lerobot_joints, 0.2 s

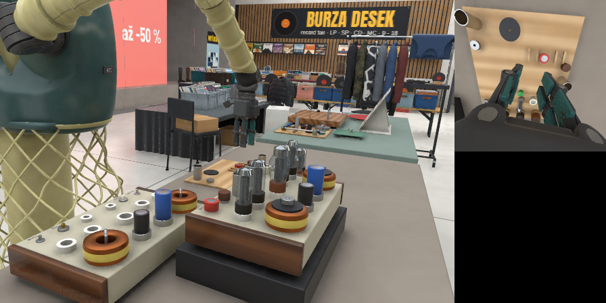R joints 114 6 48 100 -67 -50 -82, 676 102 129, -1 -1 -100, 36 93 -1, 39. Torso joints 723. Base. Camera 941 -1129 409, -25 94 -25, 96 27 4
{"j1.pos": 114.0, "j2.pos": 6.4, "j3.pos": 47.6, "j4.pos": 100.4, "j5.pos": -67.2, "j6.pos": -50.3, "j7.pos": -82.5, "grip.pos": 35, "t1.pos": 723.5, "forward.pos": 0.0, "left.pos": 0.0, "turn_left.pos": 0.0}

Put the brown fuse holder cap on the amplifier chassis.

{"j1.pos": 111.9, "j2.pos": 2.4, "j3.pos": 50.1, "j4.pos": 96.0, "j5.pos": -66.9, "j6.pos": -51.8, "j7.pos": -85.6, "grip.pos": 35, "t1.pos": 722.5, "forward.pos": 0.1, "left.pos": 0.0, "turn_left.pos": 0.0}
